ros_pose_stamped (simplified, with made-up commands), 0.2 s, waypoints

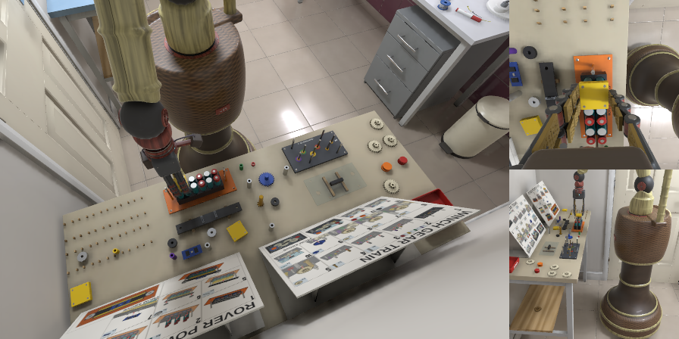R 432 -277 99, 0 0 -100, -98 22 0, 45. Base. Camera 812 -298 774, -38 29 -88, 57 82 2
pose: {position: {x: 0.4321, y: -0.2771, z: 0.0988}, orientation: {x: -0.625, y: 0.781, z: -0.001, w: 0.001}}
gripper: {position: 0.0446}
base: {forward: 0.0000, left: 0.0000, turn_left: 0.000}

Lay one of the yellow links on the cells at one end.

pose: {position: {x: 0.4327, y: -0.2766, z: 0.0961}, orientation: {x: -0.628, y: 0.778, z: 0.000, w: 0.001}}
gripper: {position: 0.0353}
